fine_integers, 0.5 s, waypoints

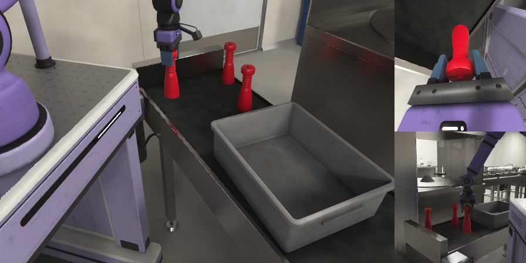R 332 544 207, 0 0 -100, 0 -100 0, 48. Camera 698 -404 654, -22 77 -60, 96 28 0
33155,54438,20676,-31388,6,6,4796

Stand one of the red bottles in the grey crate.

38705,50595,27452,-31386,5,2,3806
